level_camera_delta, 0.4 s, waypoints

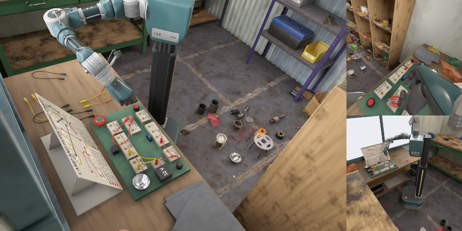R -84 821 809, 22 94 27, 79 0 -61, 7, tips 17 31 106, 18 63 107, 6 43 74, -10 40 66, -21 38 59. Base. Camera 1791, 10 74 67, 99 -14 0

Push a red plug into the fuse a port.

R490598501517500488501t500500500i500500500m500500500r500500500l500501501 B500500500
